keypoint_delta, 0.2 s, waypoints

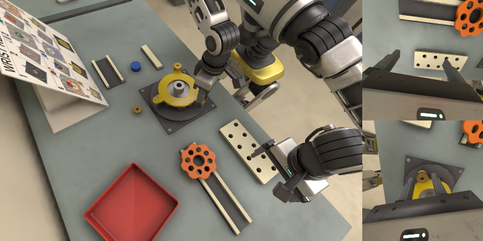R 114 468 340, 0 100 0, -51 0 -86, 43. L 270 450 81, 0 100 0, -45 0 89, 110. Base. Camera 566, 7 89 45, 100 -8 0

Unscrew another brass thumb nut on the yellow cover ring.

R500511500500500500500500500 L500500500 B500500500
